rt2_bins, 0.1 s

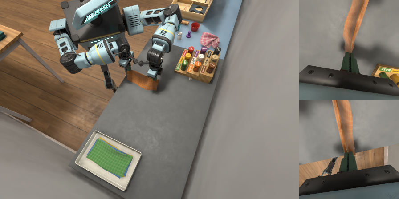R 407 122 123, 0 0 -100, 74 -68 0, 2. L 542 268 122, 0 0 -100, -73 68 0, 2. Base. Camera 1074 103 927, -44 9 -89, 29 96 -4

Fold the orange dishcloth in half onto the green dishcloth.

0 132 126 134 127 125 131 255 130 127 134 126 127 132 246 128 128 128
